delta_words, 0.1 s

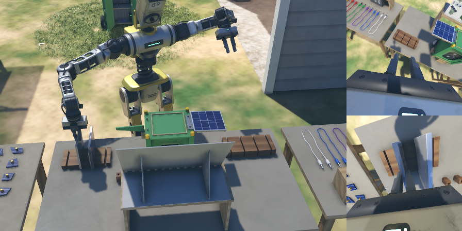R -468 1185 1377, -1 100 0, 100 1 9, 10. L 308 921 1785, 24 71 -66, -94 0 -35, 30. Base. Camera 1334, 0 61 80, 100 0 0

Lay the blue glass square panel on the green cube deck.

R left 1 up 34 near 1 tipnear 1 close 10 L right 0 B500500500
